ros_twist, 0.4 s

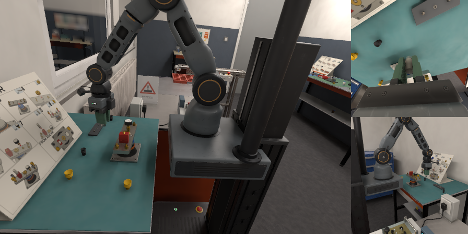R 447 -50 112, 1 0 -100, -25 -97 0, 16. Base. Camera 234 634 480, -10 -89 -44, -99 6 10

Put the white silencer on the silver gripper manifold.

twist: {linear: {x: -0.162, y: 0.169, z: 0.115}, angular: {x: 0.00, y: -0.02, z: 1.44}}
gripper: {position: 0.000}
cmd_vel: {linear: {x: 0.000, y: 0.000}, angular: {z: 0.000}}
